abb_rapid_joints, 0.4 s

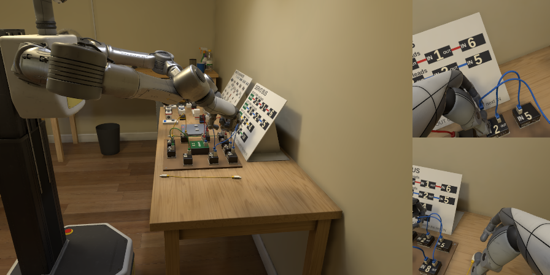R joints 69 76 -79 120 49 -42 94, 663 -232 965, 3 43 -90, 99 -11 -1, 12, tips 16 31 122, 18 71 124, 7 47 79, -11 43 71. L joints 75 38 -86 93 42 -54 99, 744 7 871, 0 -30 -95, -100 -5 2, 0, tips 18 -39 122, 19 -62 123, 7 -49 68, -11 -47 60. Torso joints 682. Base. Camera 488 -1171 1285, 12 93 -35, 99 -12 1
T_ROB_R: MoveAbsJ [68.8,76.5,-79.5,120.2,49.5,-41.9,93.9], vmax, fine, tool0;
T_ROB_R: g_MoveTo 12.2;
T_ROB_R: Set_thumb [16.4,30.6,122.3];
T_ROB_R: Set_index [18.0,71.4,123.9];
T_ROB_R: Set_middle [6.8,46.7,79.5];
T_ROB_R: Set_ring [-10.9,43.2,71.3];
T_ROB_L: MoveAbsJ [75.1,37.7,-86.1,93.3,42.2,-53.6,99.0], vmax, fine, tool0;
T_ROB_L: g_MoveTo 0.2;
T_ROB_L: Set_thumb [17.7,-38.8,122.0];
T_ROB_L: Set_index [19.0,-61.9,123.3];
T_ROB_L: Set_middle [7.2,-48.5,67.7];
T_ROB_L: Set_ring [-11.2,-46.5,60.0];
Set_torso [682.4];
Set_base [0.0,0.0,0.0];

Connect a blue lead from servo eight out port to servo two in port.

T_ROB_R: MoveAbsJ [69.7,78.0,-79.6,120.1,52.1,-41.3,91.7], vmax, fine, tool0;
T_ROB_R: Set_thumb [16.3,30.8,121.8];
T_ROB_R: Set_middle [6.8,46.7,80.1];
T_ROB_R: Set_ring [-10.9,43.2,71.5];
T_ROB_L: MoveAbsJ [72.2,35.9,-87.8,90.4,38.0,-51.0,100.8], vmax, fine, tool0;
T_ROB_L: g_MoveTo 0.0;
T_ROB_L: Set_thumb [20.7,-64.8,109.0];
T_ROB_L: Set_index [24.3,-37.7,108.1];
T_ROB_L: Set_middle [7.2,-48.1,68.1];
T_ROB_L: Set_ring [-11.2,-45.7,60.6];
Set_torso [678.7];
Set_base [0.1,-0.1,0.0];
